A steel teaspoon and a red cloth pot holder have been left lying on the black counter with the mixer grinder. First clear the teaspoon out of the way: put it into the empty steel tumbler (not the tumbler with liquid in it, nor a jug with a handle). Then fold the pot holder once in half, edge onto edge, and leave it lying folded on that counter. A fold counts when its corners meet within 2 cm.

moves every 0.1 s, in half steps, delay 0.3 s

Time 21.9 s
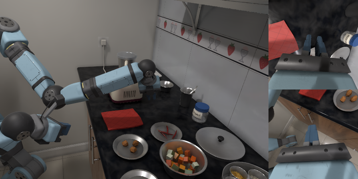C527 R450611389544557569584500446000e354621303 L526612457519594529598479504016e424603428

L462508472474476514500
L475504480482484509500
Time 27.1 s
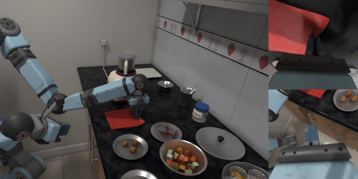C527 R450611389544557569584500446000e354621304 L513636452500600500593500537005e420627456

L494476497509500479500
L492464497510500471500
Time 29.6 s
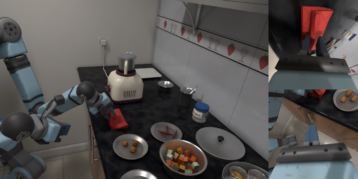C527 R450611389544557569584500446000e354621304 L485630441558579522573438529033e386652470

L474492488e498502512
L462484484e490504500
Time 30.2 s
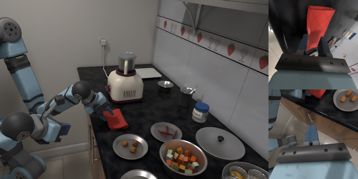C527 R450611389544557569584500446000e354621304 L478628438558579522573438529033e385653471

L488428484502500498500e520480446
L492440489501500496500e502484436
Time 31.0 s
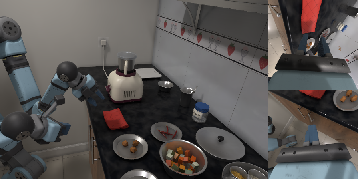C527 R450611389544557569584500446000e354621304 L471606433560577523572436528033e389647455

hold
hold
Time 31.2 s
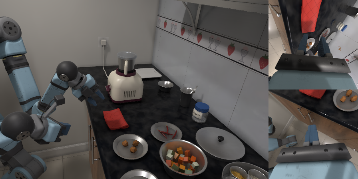C527 R450611389544557569584500446000e354621304 L471606433560577523571436528033e389647455

hold
hold
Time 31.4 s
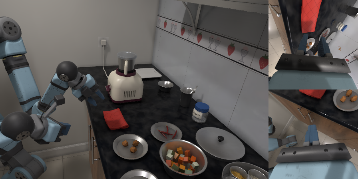C527 R450611389544557569584500446000e354621304 L471606433560577523571436528033e389647456

hold
hold
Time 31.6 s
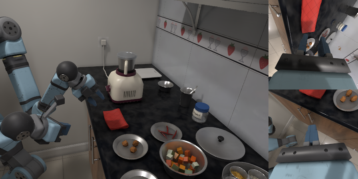C527 R450611389544557569584500446000e354621304 L471606433560577523571436528033e389647456

hold
hold
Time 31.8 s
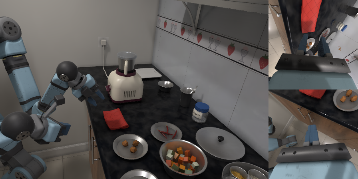C527 R450611389544557569584500446000e354621304 L471606433560577523571436528033e389647456

done
